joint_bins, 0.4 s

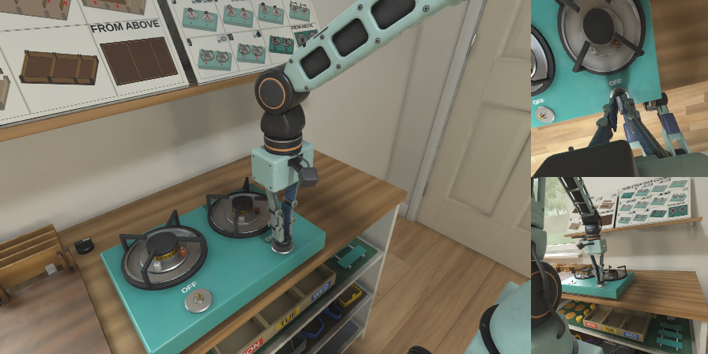R joints -12 14 5 113 -1 53 17, 432 117 883, 0 0 -100, 2 -100 0, 11. Torso joints 231. Base. Camera 101 426 1291, 66 -53 -53, -64 -77 -2

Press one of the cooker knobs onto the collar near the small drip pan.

127 132 128 130 128 122 129 0 128 128 128 128
